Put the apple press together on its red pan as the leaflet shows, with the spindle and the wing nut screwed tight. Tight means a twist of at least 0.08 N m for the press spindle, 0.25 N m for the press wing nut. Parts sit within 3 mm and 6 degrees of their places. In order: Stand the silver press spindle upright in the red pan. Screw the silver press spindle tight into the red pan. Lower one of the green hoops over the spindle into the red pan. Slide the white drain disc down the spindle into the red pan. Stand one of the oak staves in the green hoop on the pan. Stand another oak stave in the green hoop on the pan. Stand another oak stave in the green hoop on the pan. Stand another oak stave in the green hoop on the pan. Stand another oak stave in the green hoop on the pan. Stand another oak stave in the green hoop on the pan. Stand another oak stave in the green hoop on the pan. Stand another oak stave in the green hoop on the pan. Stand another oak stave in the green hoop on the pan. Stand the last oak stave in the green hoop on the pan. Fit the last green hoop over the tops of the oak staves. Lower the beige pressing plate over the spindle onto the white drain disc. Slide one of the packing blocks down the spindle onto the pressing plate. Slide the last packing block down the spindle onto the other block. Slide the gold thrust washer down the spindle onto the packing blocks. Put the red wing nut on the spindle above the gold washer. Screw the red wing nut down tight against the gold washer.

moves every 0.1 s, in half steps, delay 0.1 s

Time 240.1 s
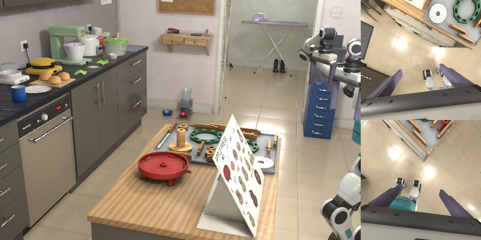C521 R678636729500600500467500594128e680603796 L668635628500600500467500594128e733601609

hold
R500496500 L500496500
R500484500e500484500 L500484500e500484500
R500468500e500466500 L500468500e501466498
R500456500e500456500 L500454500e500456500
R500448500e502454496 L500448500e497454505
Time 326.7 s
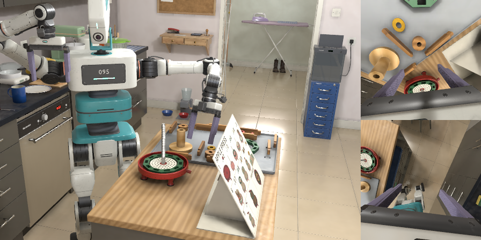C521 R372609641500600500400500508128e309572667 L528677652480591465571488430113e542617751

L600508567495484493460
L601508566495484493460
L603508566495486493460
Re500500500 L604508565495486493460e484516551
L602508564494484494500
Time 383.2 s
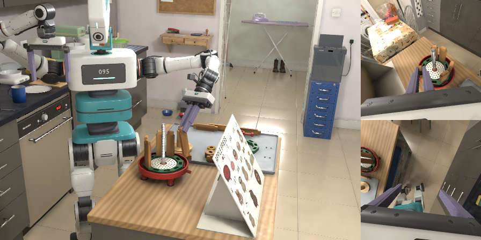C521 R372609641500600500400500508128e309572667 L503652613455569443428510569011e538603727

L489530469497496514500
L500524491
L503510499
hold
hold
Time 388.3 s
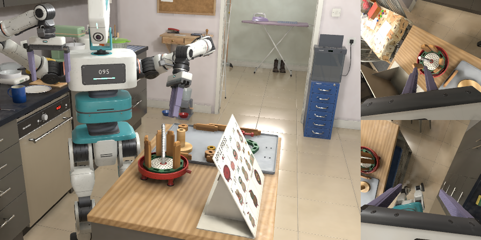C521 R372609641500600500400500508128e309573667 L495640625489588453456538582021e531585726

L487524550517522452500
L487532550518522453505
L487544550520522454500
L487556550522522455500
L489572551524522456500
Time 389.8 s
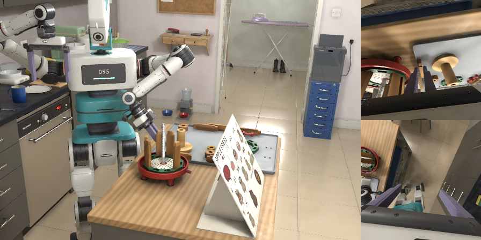C521 R372609641500600500400500508128e309572667 L487687656560579483527500596016e505591687

hold
hold
L500518500e506524494
L500538500e513550489
L501546498e507548488
L501540498500500500484e503538490
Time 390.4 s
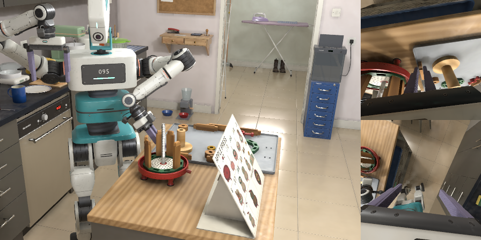C521 R372610641500600500400500508128e309572667 L487691656559579484527500596016e507597686

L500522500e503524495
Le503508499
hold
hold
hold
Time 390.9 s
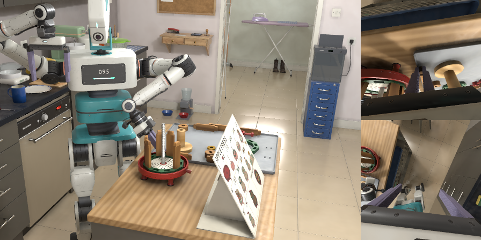C521 R372609641500600500400500508128e309573667 L487696655560579483526501596011e507602684

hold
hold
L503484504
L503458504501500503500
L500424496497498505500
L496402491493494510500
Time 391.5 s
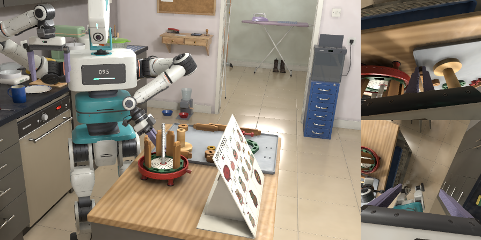C521 R372610641500600500400500508128e309573667 L487692655559579483527501596011e509599686

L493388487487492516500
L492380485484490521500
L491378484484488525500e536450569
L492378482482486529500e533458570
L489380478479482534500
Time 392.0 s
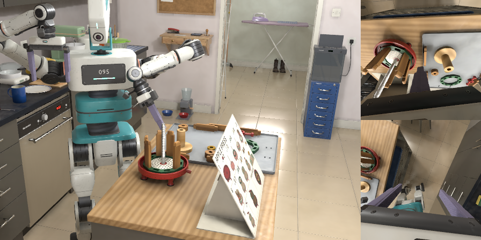C521 R372609641500600500400500508128e309572667 L485658651544587476516518597000e520583706

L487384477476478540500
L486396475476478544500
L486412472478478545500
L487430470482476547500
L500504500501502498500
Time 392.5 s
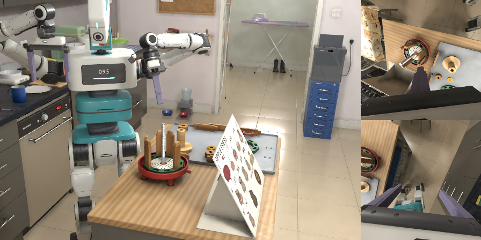C521 R372609641500600500400500508128e309573667 L482632646518592464489538592000e526582718

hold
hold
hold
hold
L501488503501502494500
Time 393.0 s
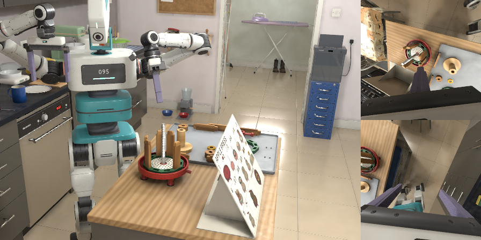C521 R372609641500600500400500508128e309572667 L482632646518592464490538592000e527582717

L500482504504504488500
L502506513509508475500
L507540520513514464522
L509576521516518457500e468490458
L509598521518516458500e461500445
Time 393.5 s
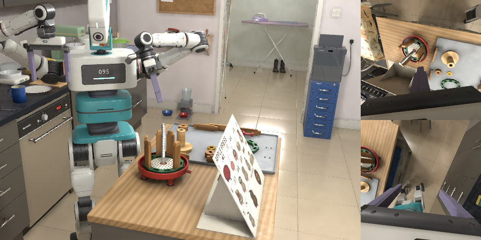C521 R372609641500600500400500508128e309572667 L483634648532589468502533594000e522579713

L507610513516514461500e457514432
L503612504515512467500e452526424
L502614505515510472500
L503612511514510474500
L506602519511508479500
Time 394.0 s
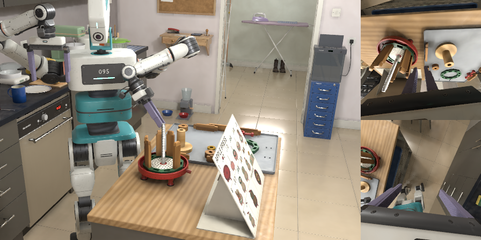C521 R372609641500600500400500508128e309572667 L484663651558578476522513597022e510584695

L507588522511506483500
L506566519508506489500
L504544514504504493500
L501522507502502496500
hold
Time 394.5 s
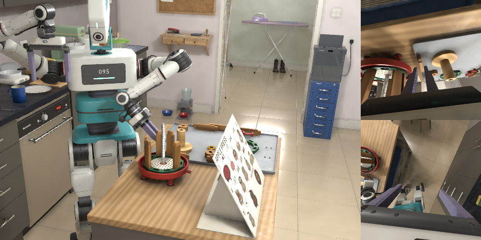C521 R372609641500600500400500508128e309572667 L486685656568570479529500596022e502597682

L500500500
hold
hold
L500512500e493502496
L500526500
L498532499
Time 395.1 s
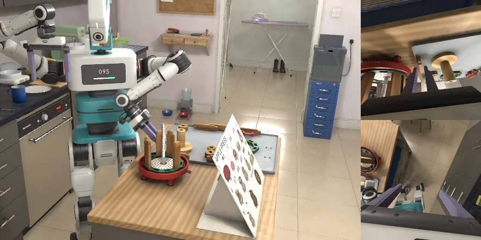C521 R372609641500600500400500508128e309572667 L486687656568570479529500596022e501598682

L498532499
L500530500
L500526500500500500478
L498516499
hold
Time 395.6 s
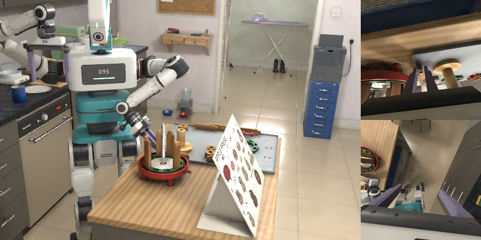C521 R372609641500600500400500508128e309572667 L486694656568570479529500596022e499602680

hold
hold
hold
hold
hold
L500476500
